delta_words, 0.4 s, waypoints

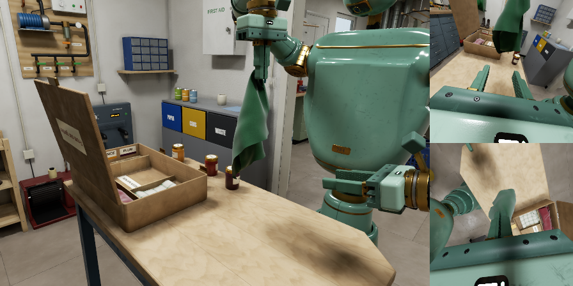R 108 34 654, 3 100 -6, -86 0 -51, 2. L 244 228 501, -68 20 70, 72 0 70, 50. Base. Camera 438, 0 30 95, 100 -1 0

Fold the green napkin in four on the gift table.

R right 3 away 4 cw 16 close 2 L right 9 up 14 away 8 tipaway 1 ccw 3
